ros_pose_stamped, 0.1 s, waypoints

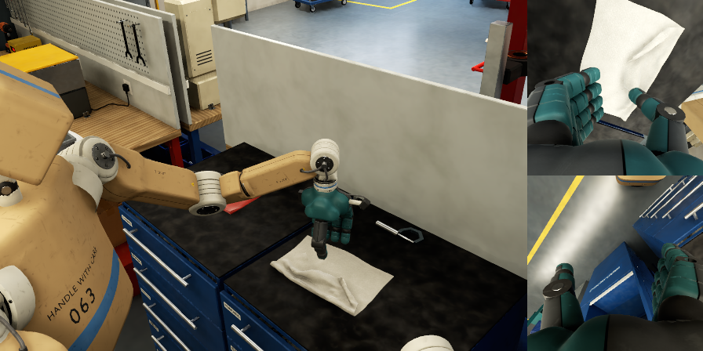R 660 -242 179, 0 0 -100, 0 100 0, 156, tips 0 -96 181, 43 93 184, 14 93 184, -14 93 184, -43 93 184. L 547 456 101, 0 0 -100, -31 -95 0, 51, tips 0 40 180, 43 -36 183, 14 -36 183, -14 -36 183, -43 -36 183. Camera 522 -673 1001, -10 85 -52, 99 7 -7
right_pose: {position: {x: 0.6602, y: -0.2417, z: 0.1785}, orientation: {x: 0.000, y: -1.000, z: 0.001, w: 0.001}}
right_gripper: {position: 0.1564}
right_thumb: {thumb_x: 0.0000, thumb_y: -0.0958, thumb_z: 0.1806}
right_index: {index_x: 0.0427, index_y: 0.0929, index_z: 0.1837}
right_middle: {middle_x: 0.0142, middle_y: 0.0929, middle_z: 0.1837}
right_ring: {ring_x: -0.0142, ring_y: 0.0929, ring_z: 0.1837}
right_little: {little_x: -0.0427, little_y: 0.0929, little_z: 0.1837}
left_pose: {position: {x: 0.5468, y: 0.4556, z: 0.1007}, orientation: {x: 0.988, y: -0.157, z: 0.002, w: 0.000}}
left_gripper: {position: 0.0506}
left_thumb: {thumb_x: 0.0000, thumb_y: 0.0400, thumb_z: 0.1805}
left_index: {index_x: 0.0427, index_y: -0.0364, index_z: 0.1834}
left_middle: {middle_x: 0.0142, middle_y: -0.0364, middle_z: 0.1834}
left_ring: {ring_x: -0.0142, ring_y: -0.0364, ring_z: 0.1834}
left_little: {little_x: -0.0427, little_y: -0.0364, little_z: 0.1834}

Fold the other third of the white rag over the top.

right_pose: {position: {x: 0.6603, y: -0.2423, z: 0.1785}, orientation: {x: 0.000, y: -1.000, z: 0.001, w: 0.000}}
left_pose: {position: {x: 0.5475, y: 0.4557, z: 0.1007}, orientation: {x: 0.987, y: -0.158, z: 0.001, w: 0.000}}
left_thumb: {thumb_x: 0.0000, thumb_y: 0.0401, thumb_z: 0.1804}
left_index: {index_x: 0.0427, index_y: -0.0363, index_z: 0.1833}
left_middle: {middle_x: 0.0142, middle_y: -0.0363, middle_z: 0.1833}
left_ring: {ring_x: -0.0142, ring_y: -0.0363, ring_z: 0.1833}
left_little: {little_x: -0.0427, little_y: -0.0363, little_z: 0.1833}
